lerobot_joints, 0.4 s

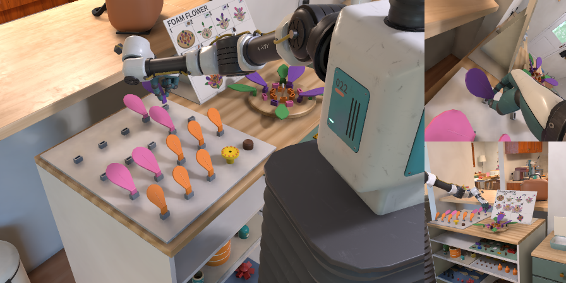R joints 7 60 53 29 -96 119, 195 -764 66, 0 0 -100, -86 -52 0, 4, tips 15 32 124, 16 59 125, 6 45 63, -10 41 57, -21 42 51. Torso joints 397. Base. Camera 443 449 774, -26 -76 -59, -94 33 -2
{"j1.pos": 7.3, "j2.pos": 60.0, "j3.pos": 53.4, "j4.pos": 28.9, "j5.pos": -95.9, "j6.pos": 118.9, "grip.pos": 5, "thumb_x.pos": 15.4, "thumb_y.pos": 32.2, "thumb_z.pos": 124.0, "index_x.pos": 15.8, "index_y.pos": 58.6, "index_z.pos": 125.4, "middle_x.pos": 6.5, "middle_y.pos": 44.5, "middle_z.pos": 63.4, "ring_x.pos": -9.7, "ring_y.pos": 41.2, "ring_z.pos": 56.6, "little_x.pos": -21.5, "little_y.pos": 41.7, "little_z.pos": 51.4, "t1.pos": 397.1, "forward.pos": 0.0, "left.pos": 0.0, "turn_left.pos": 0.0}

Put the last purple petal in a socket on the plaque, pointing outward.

{"j1.pos": 1.9, "j2.pos": 65.9, "j3.pos": 63.7, "j4.pos": 37.1, "j5.pos": -101.3, "j6.pos": 119.8, "grip.pos": 0, "thumb_x.pos": 16.3, "thumb_y.pos": 40.0, "thumb_z.pos": 121.9, "index_x.pos": 17.2, "index_y.pos": 50.8, "index_z.pos": 123.3, "middle_x.pos": 6.4, "middle_y.pos": 44.5, "middle_z.pos": 63.1, "ring_x.pos": -10.6, "ring_y.pos": 41.9, "ring_z.pos": 56.0, "little_x.pos": -21.0, "little_y.pos": 41.7, "little_z.pos": 51.2, "t1.pos": 397.1, "forward.pos": 0.0, "left.pos": 0.0, "turn_left.pos": 0.0}
